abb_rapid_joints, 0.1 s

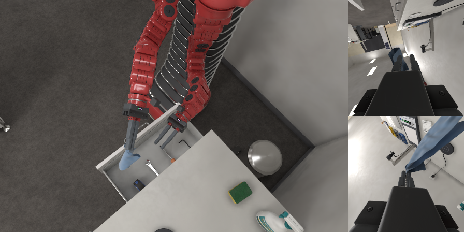R joints -80 20 29 16 24 -19 143, 662 366 564, 73 63 -25, -60 42 -68, 2. L joints 50 -5 -1 35 52 -18 131, 541 390 363, 98 18 -5, -17 98 13, 22. Torso joints 728. Camera 739 561 1395, -29 -21 -93, -75 66 9
T_ROB_R: MoveAbsJ [-80.1,20.2,29.5,16.0,24.3,-19.2,143.2], vmax, fine, tool0;
T_ROB_R: g_MoveTo 1.7;
T_ROB_L: MoveAbsJ [50.4,-4.5,-1.1,34.7,52.3,-18.2,130.6], vmax, fine, tool0;
T_ROB_L: g_MoveTo 22.0;
Set_torso [727.7];

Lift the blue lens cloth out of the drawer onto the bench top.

T_ROB_R: MoveAbsJ [-85.7,20.9,30.4,13.8,12.4,-17.6,145.8], vmax, fine, tool0;
T_ROB_R: g_MoveTo 0.0;
T_ROB_L: MoveAbsJ [31.9,-5.9,-7.0,35.0,31.1,-14.2,135.0], vmax, fine, tool0;
